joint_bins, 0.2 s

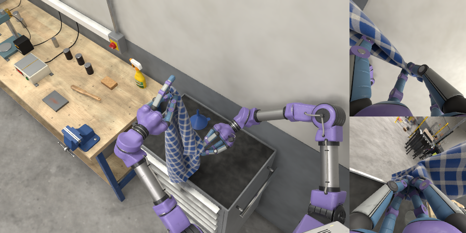R joints -32 133 99 22 60 131, 629 -283 225, 37 85 -38, 92 -39 3, 0, tips 0 -9 181, 14 3 182, 2 10 183, -13 -2 181. L joints 102 -16 20 -124 90 3, 729 -215 637, 2 -100 -3, 100 2 8, 0, tips 0 10 182, 116 0 177, 0 -8 183, -116 0 177. Camera 166 390 1640, 40 -43 -81, -80 -60 -7

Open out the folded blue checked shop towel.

140 129 129 108 131 123 0 128 128 128 128 128 128 128 128 128 128 128 128 129 128 125 129 127 127 0 128 128 128 128 128 128 128 128 128 128 128 128
